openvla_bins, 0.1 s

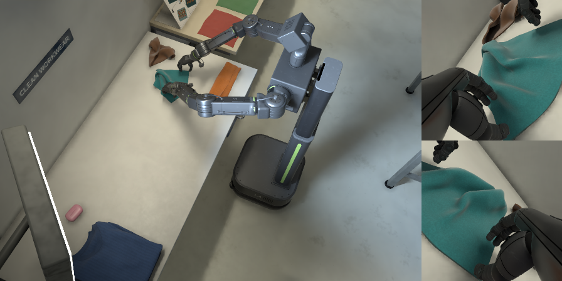R -150 -419 2288, -9 48 87, -100 -7 -6, 37, tips 13 15 104, 18 64 105, 3 64 105, -11 65 102, -23 66 92. L -224 -267 2198, -7 45 89, 65 70 -30, 37, tips 13 -15 104, 18 -64 105, 3 -64 105, -11 -65 102, -23 -66 92. Base. Camera 2641, 3 -49 -87

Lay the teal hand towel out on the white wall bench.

128 130 132 128 128 128 116 128 128 128 128 128 128 128 128 128 128 128 128 128 128 128 128 130 132 128 129 128 115 128 128 128 128 128 128 128 128 128 128 128 128 128 128 128 128 128 128
